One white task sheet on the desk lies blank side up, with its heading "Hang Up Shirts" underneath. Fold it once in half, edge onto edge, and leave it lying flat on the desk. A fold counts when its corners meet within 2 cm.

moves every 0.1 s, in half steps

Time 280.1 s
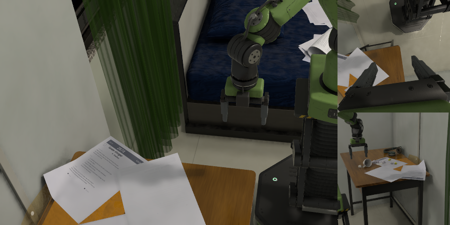C542 R527719473500600500597500477094e575626500

R500498502
R485510496498510500500
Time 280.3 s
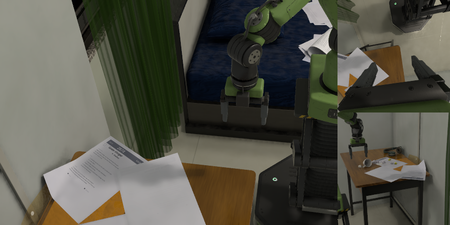C542 R526719473500600500597500476094e575626500

R462528489496526503500
R445540484497536505500
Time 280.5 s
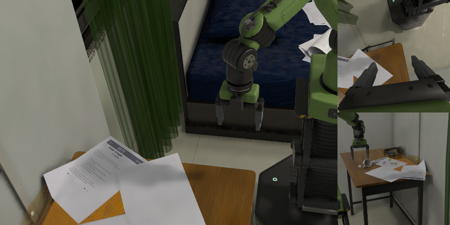C542 R522723471499600499594501465094e572628499

R441544482497538505500
R439542480497538505500
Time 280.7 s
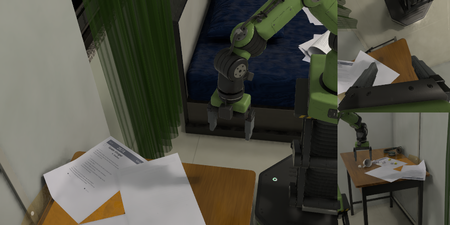C542 R515727469497600498588501452094e567633497

R441542482495538505500
R441542482495538505500
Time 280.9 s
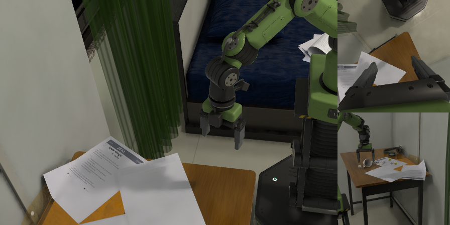C542 R509732467496600497580502441094e561638495

R441542482495538505500
R441544482495538505500
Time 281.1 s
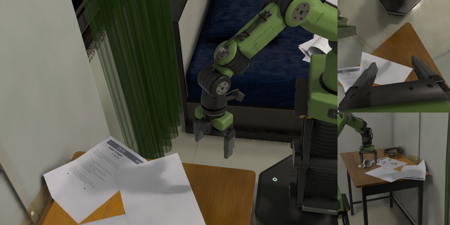C542 R502737465494600496571502430094e556643494

R441544482495538505500
R441546482497538505500
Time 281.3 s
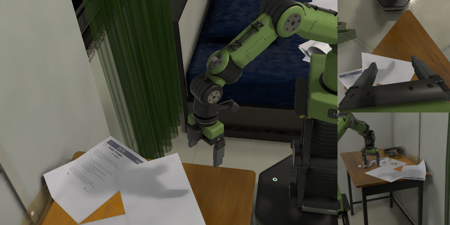C542 R496742463492600496561501421094e552650492

R441550480497538505500
R443556482497536505500
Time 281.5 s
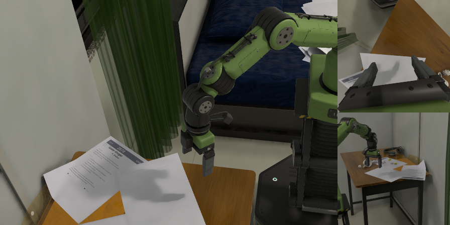C542 R490748461491600496549501413094e547657491

R445564484495534505500
R454572486495530505500
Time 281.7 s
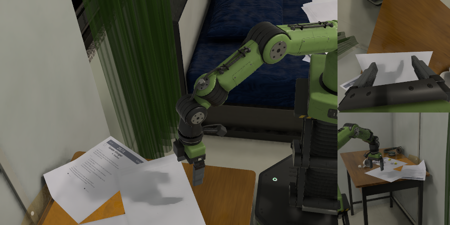C542 R484755459489599496538500408094e543667489

R460578488497526505500
R473558492499518504500
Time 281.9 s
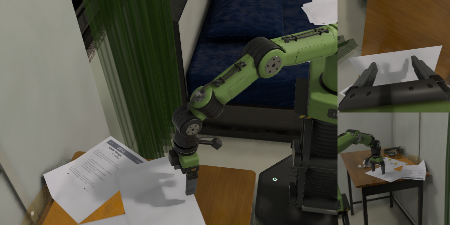C542 R480763458488599496530500405094e541677488

R489528495
R498502498498502502500
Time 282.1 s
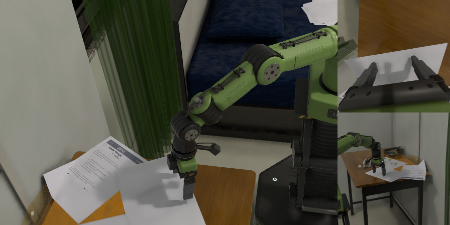C542 R479765457487599496528500404094e540682487

hold
hold
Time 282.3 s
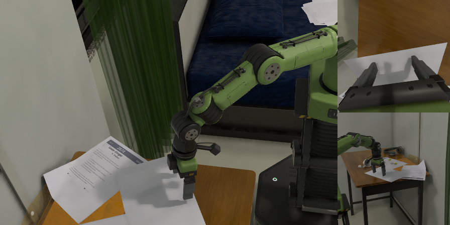C542 R479765457487599496528500404094e540682487

R502500502
R502504502
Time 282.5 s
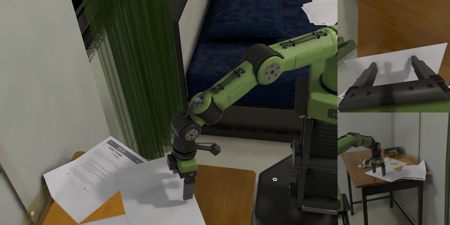C542 R479766457487599496528500404094e540682487

R502508500
R500508500
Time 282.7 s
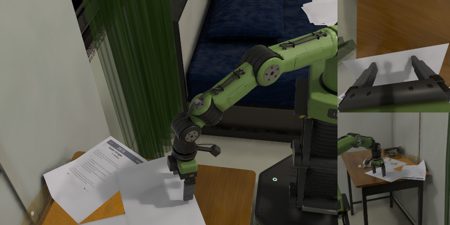C542 R479767457487599496528500404094e540683487

R500508500500502502500
R500508500
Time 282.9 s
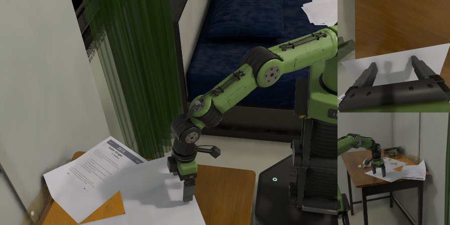C542 R479768457486599496527500404094e540684487

R500510500
R500508500500500500500
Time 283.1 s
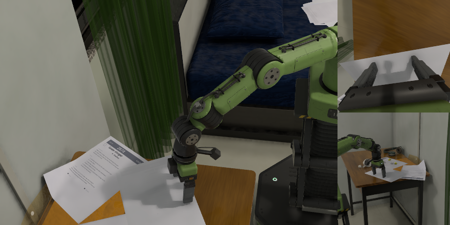C542 R478770457486599496527500404094e540685487

R502506502
R502506500
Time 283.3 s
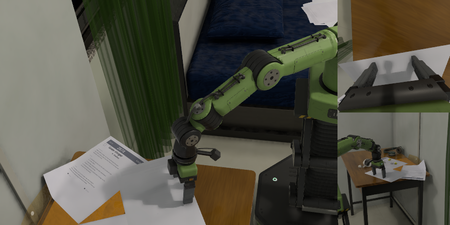C542 R479770457487599496527500404094e540686487

R502506500
R502508502
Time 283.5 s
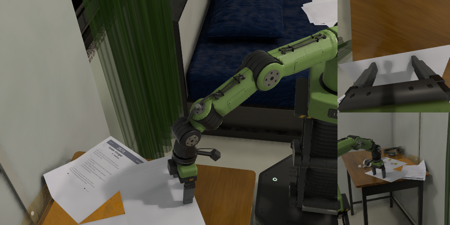C542 R478770457486599496527500404094e540687487

R502498502
hold
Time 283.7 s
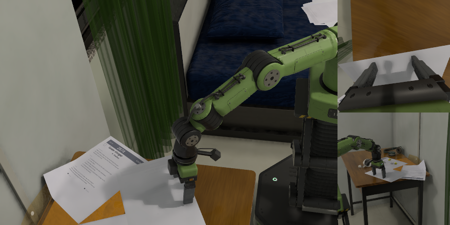C542 R479770457487599496527500404094e540687487

R500498500
hold
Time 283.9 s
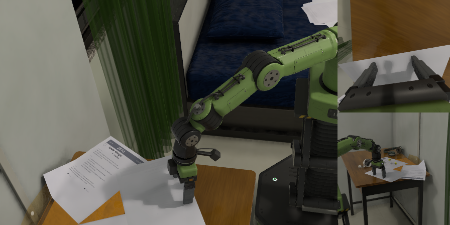C542 R478770457487599496527500404094e540687487

hold
hold
R507498503
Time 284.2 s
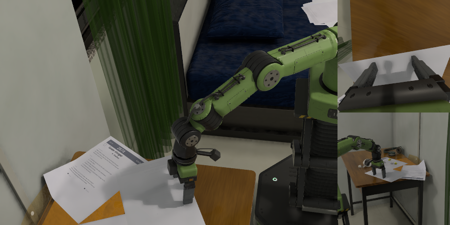C542 R478770457487599496527500404094e540687487

R519500503
R531504504
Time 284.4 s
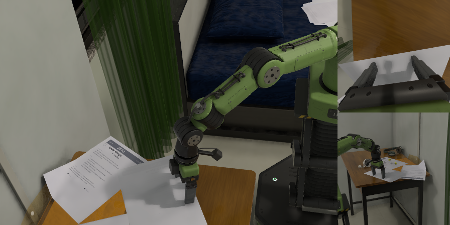C542 R480770457486599496527500404094e540684487

R543504504
R553506505
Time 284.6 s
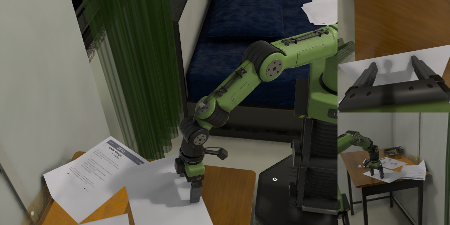C542 R485770457486599496527500404094e541679487

R559506504
R563508505
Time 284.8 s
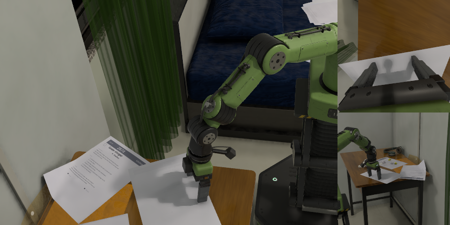C542 R490770458486599496527500404094e542674487

R565508505
R566510507
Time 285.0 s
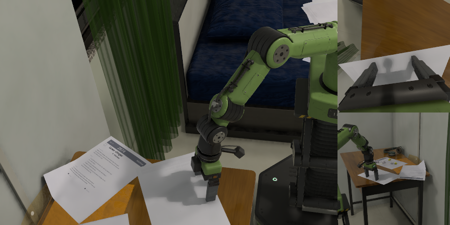C542 R497770458486599496527500404094e544669486

R562510507
R555510506
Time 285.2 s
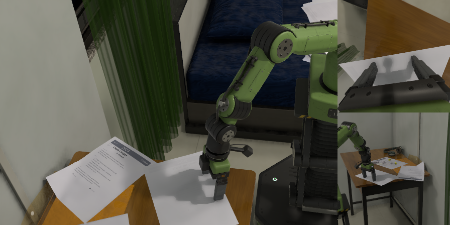C542 R502770459485599496527500404094e546665486

R549510505
R539510505
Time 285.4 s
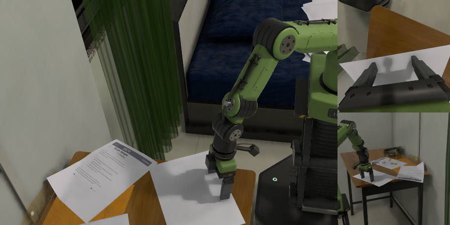C542 R506770459486599496527500404094e547662486

R525510503
hold
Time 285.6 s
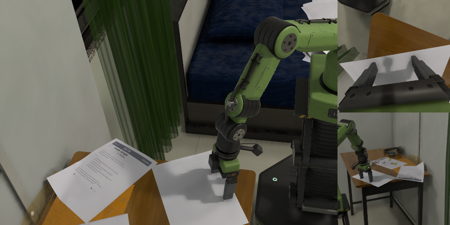C542 R508770459486599496527500404094e548661486

hold
hold
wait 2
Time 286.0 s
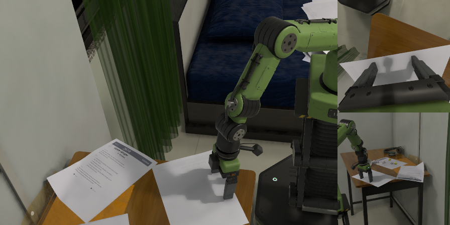C542 R508770459486599496527500404094e548661486

R502488502
R500478502
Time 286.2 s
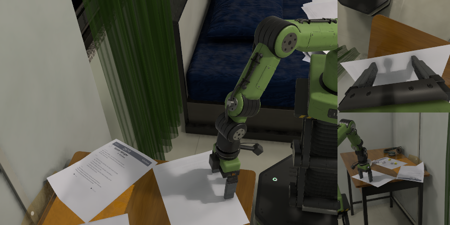C542 R508769459486599496527500404094e548661486

R479476495501500496500
R460484492503500492500
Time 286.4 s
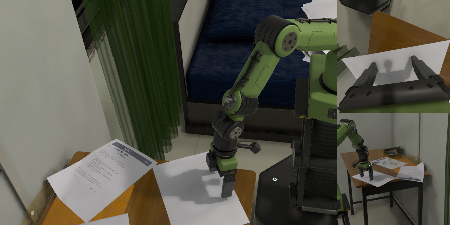C542 R506767458489599497527500404094e548660486

R445492486502500488500
R441498482502498488500
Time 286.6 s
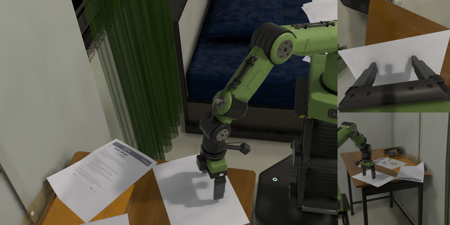C542 R499767456493600498527500404094e546665486

R441500482502498488500
R445500482503498490500
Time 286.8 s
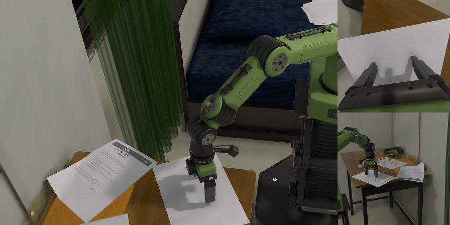C542 R493767454498600499528500404094e543674485

R462500489503500493500
hold
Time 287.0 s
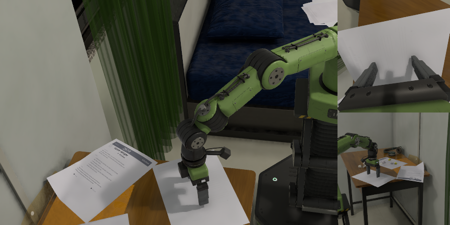C542 R490767453501600501528500404094e542683484

hold
hold
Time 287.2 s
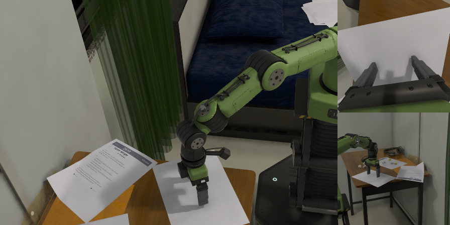C542 R490767453500600500528500404094e542684484

hold
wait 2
R502494502
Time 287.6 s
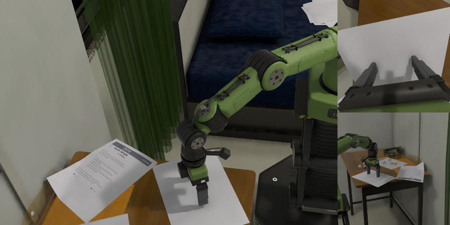C542 R490767453500600500528500404094e542684484

hold
hold
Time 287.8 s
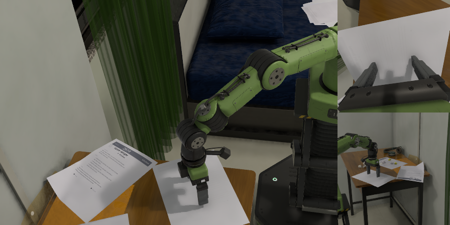C542 R490767453500600500528500404094e542683484

hold
R502498502
R502502502
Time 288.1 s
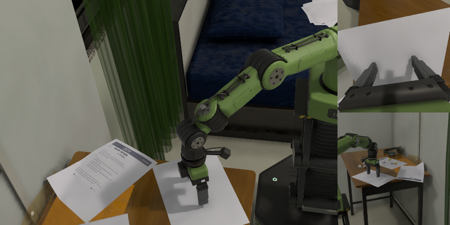C542 R490767453500600500528500404094e542683484

R502506502
R503510504
